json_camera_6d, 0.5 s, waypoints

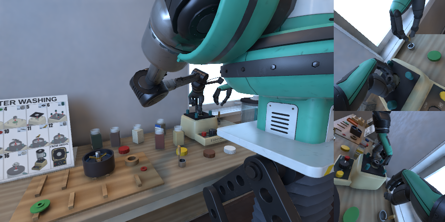R 312 -46 959, -23 94 25, -97 -24 0, 10, tips 15 35 124, 21 59 125, 4 60 125, -12 60 122, -27 62 109. L 175 3 891, 3 97 24, -4 24 -97, 22, tips 15 -29 124, 24 -65 125, 7 -66 125, -10 -41 57, -21 -40 52. Base. Camera 343, -3 -97 -24
{"right": {"position": [0.312, -0.046, 0.959], "rotation": [-0.062, 0.240, -0.969, -0.970, -0.241, 0.002], "gripper": 0.010, "thumb": [0.015, 0.035, 0.124], "index": [0.021, 0.059, 0.125], "middle": [0.004, 0.060, 0.125], "ring": [-0.012, 0.060, 0.122], "little": [-0.027, 0.062, 0.109]}, "left": {"position": [0.175, 0.003, 0.891], "rotation": [0.999, -0.019, -0.050, -0.044, 0.242, -0.969], "gripper": 0.022, "thumb": [0.015, -0.029, 0.124], "index": [0.024, -0.065, 0.125], "middle": [0.007, -0.066, 0.125], "ring": [-0.010, -0.041, 0.057], "little": [-0.021, -0.040, 0.052]}, "base": [0.000, 0.000, 0.000]}

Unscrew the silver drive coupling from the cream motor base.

{"right": {"position": [0.312, -0.047, 0.958], "rotation": [-0.062, 0.241, -0.969, -0.971, -0.241, 0.002], "gripper": 0.010, "thumb": [0.015, 0.035, 0.124], "index": [0.021, 0.059, 0.126], "middle": [0.004, 0.059, 0.126], "ring": [-0.012, 0.060, 0.122], "little": [-0.027, 0.061, 0.109]}, "left": {"position": [0.175, -0.005, 0.890], "rotation": [0.998, -0.027, -0.049, -0.041, 0.241, -0.970], "gripper": 0.005, "thumb": [0.019, -0.061, 0.111], "index": [0.022, -0.049, 0.119], "middle": [0.006, -0.049, 0.118], "ring": [-0.010, -0.042, 0.057], "little": [-0.021, -0.041, 0.051]}, "base": [0.000, 0.000, 0.000]}
